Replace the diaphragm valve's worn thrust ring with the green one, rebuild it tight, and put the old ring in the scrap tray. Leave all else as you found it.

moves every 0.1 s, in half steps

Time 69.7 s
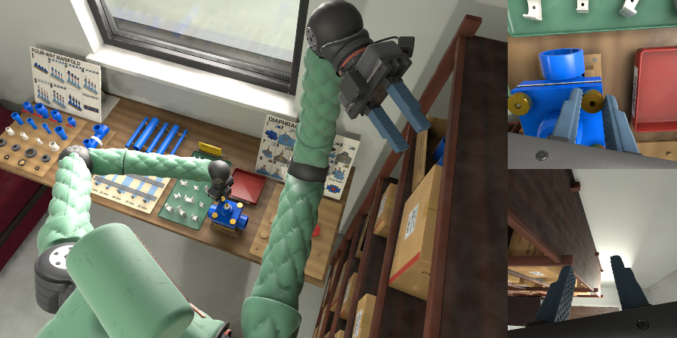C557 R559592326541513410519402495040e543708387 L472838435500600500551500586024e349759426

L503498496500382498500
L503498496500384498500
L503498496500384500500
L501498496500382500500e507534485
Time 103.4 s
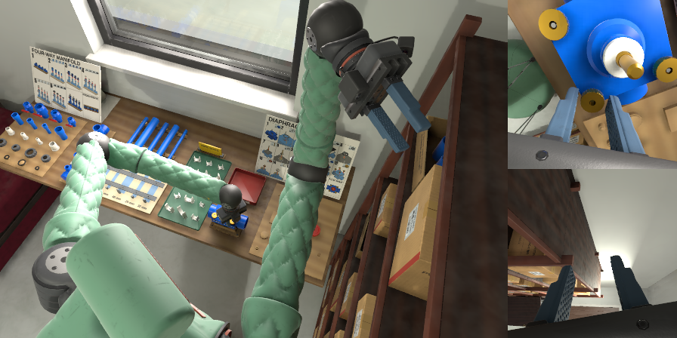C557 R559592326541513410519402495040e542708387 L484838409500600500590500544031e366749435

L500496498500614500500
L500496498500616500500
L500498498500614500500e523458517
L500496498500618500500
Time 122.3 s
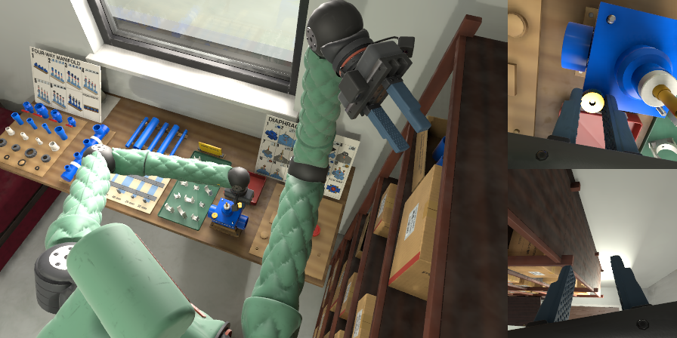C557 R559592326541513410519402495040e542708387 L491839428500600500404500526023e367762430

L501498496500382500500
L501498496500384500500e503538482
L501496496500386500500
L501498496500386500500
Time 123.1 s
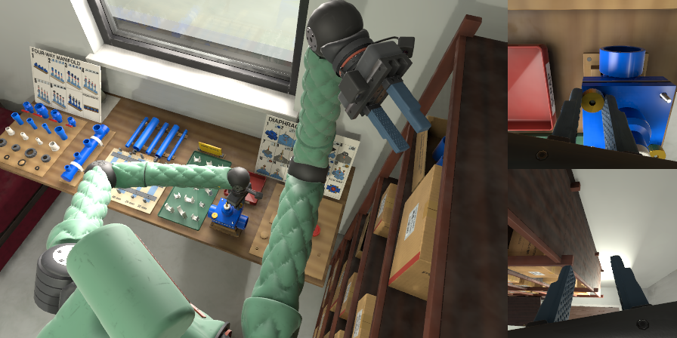C557 R559592326541513410519402495040e542708387 L491839428500600500444500417023e365776423

L501498496500500500514
L501498496500500500508
hold
hold
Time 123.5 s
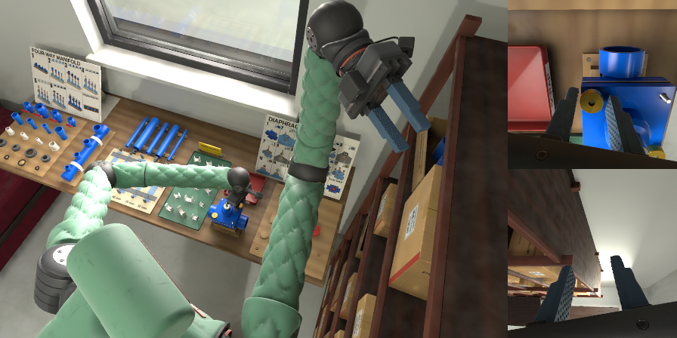C557 R559592326541513410519402495040e542708387 L491839428500600500444500417031e365776423

hold
L500496498500530500500
L500496498500576500500e508470520
L502496498500606500500
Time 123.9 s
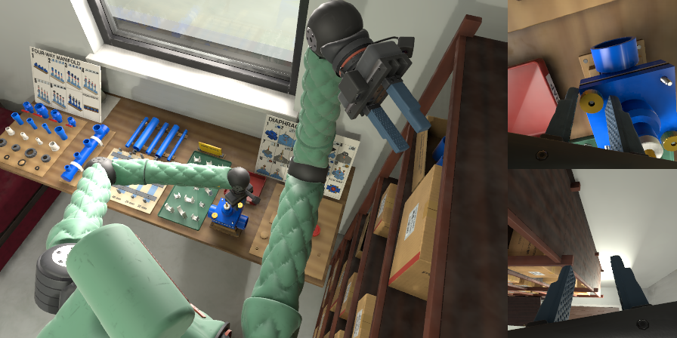C557 R559592326541513410519402495040e542708387 L491839428500600500419500441031e365773424

L500496498500614500500
L500496498500618500500e510460522
L500496498500614500500
L501496496500616500500
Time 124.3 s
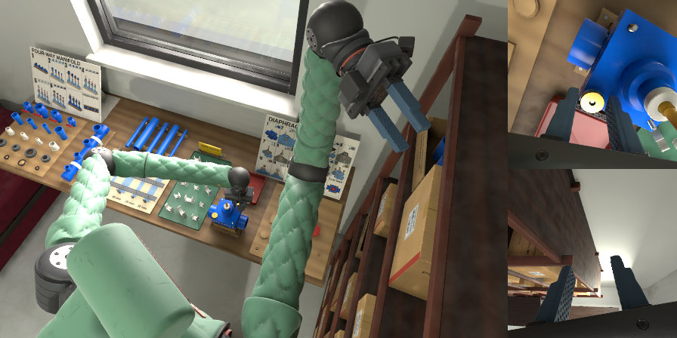C557 R559592326541513410519402495040e542708387 L491839428500600500403500523031e366764429

L501498496500616500500e514464521
L502496498500614500500
L502496498500618500500
L500496498500614500500
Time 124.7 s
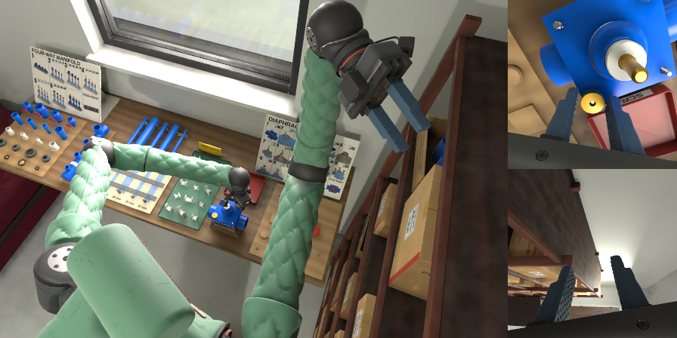C557 R559592326541513410519402495040e542708387 L491839428500600500453500588031e368757433

L500496498500614500500e515466515
L501496496500616500500
L501496496500616500500
L499498496500616500500
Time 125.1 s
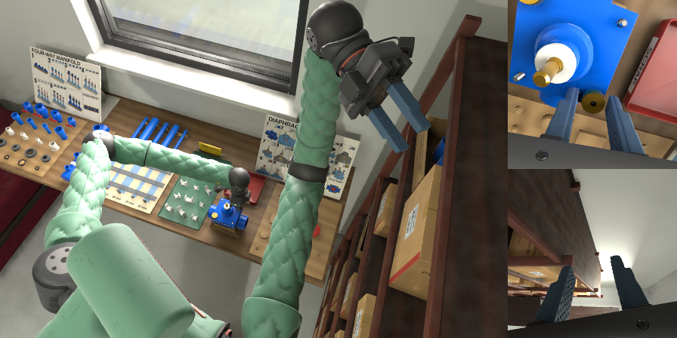C557 R559592326541513410519402495040e542708387 L491839427500600500526500597031e370749436

L500496498500616500500e520466514
L500496498500616502500
L502496498500614502500
L500496498500616500500
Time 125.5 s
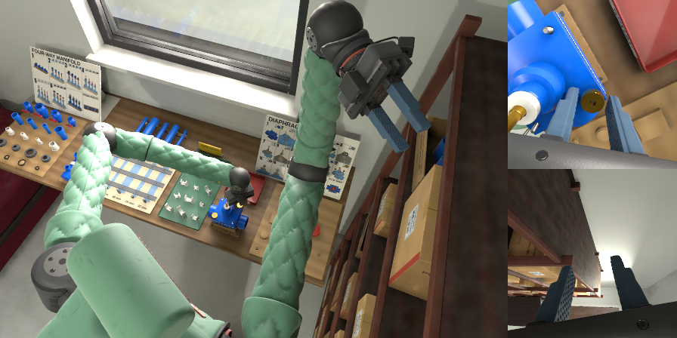C557 R559592326541513410519402495040e542708387 L491839428500600500594500535031e373742439

L500496498500616500500
L500496498500616500500e522470510
L501498496500614500500
L501496496500614502500
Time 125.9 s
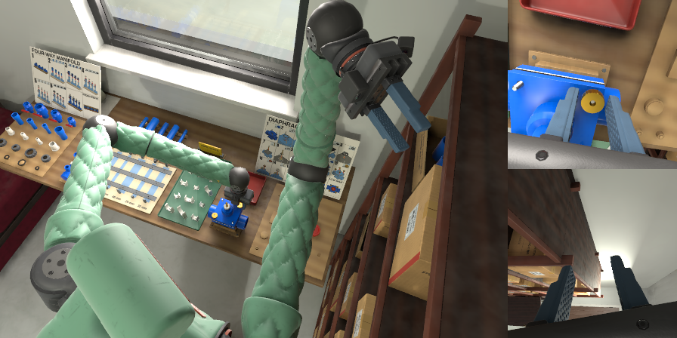C557 R559592326541513410519402495040e542708387 L491839428500600500587500452031e375735441

L501496496500616502500
L500496498500614500500e523472508
L500498498500592500484
L500496498500548500500
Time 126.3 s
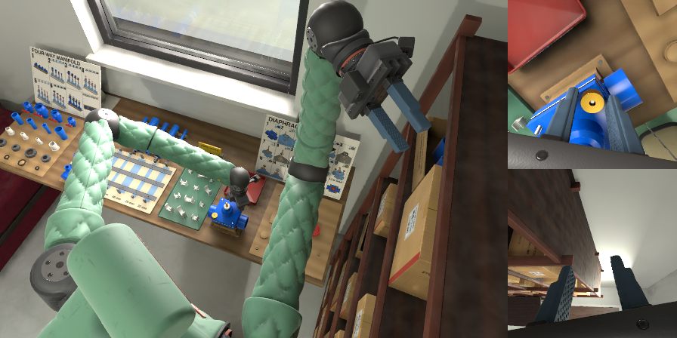C557 R559592326541513410519402495040e542708387 L491839428500600500533500406031e378729442

hold
hold
hold
hold
L501498496500478500500
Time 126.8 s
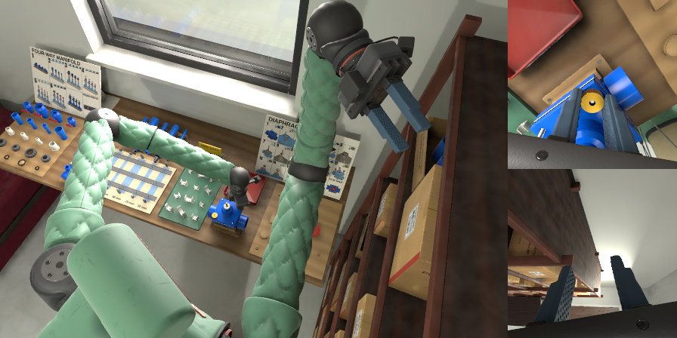C557 R559592326541513410519402495040e542708387 L491839428500600500531500405024e378728442

L501498496500434500500
L501498496500400500500
L501498496500386500500
L501498496500384500500e495532493
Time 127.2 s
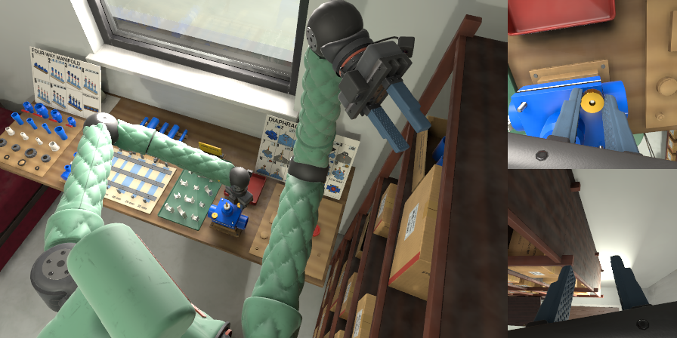C557 R559592326541513410519402495040e542708387 L491838428500600500581500442024e376734441

L501498496500384500500
L501498496500384500500
L501498496500384500500
L501498496500386500500
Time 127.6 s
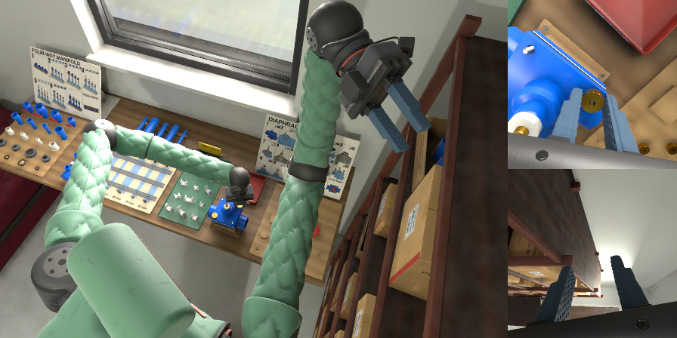C557 R559592326541513410519402495040e542708387 L491838428500600500597500522024e373740439

L501498496500382500500e496538489
L501498496500384500500
L501498496500386500500
L501498496500384500500e496536489
